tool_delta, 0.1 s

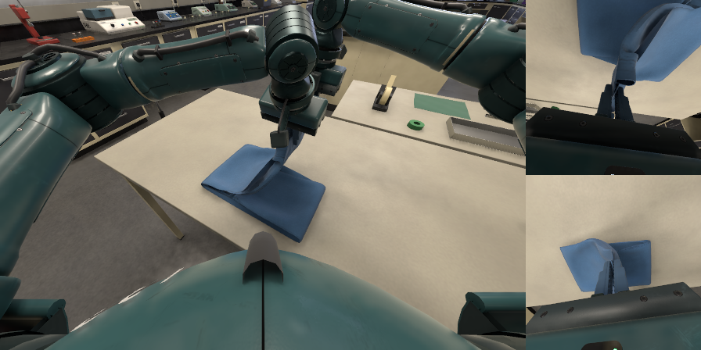R 114 240 430, -6 100 0, 86 5 -50, 5. L 70 245 337, 17 91 37, -87 -4 50, 8. Base. Head 0 48. Camera 452, 0 74 67, 100 0 0

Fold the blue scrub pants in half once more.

R500508507503500500502 L503494507497500501497 B500500500
